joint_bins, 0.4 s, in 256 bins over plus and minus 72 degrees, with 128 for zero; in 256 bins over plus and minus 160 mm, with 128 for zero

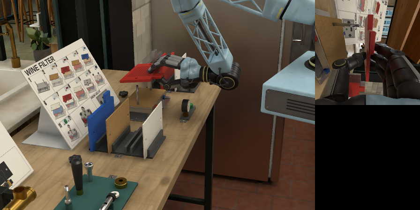R joints -13 67 -31 132 162 111 -159, 708 -44 161, 95 30 -4, 3 2 100, 4, tips 0 -13 175, 30 13 178, 0 14 177, -30 14 178. Torso joints 631. Camera -209 1205 684, 54 -74 -39, -81 -58 -2

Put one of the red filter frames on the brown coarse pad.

132 129 132 126 126 129 125 0 128 128 128 128 127 127 128 128 128 128 128 128 128
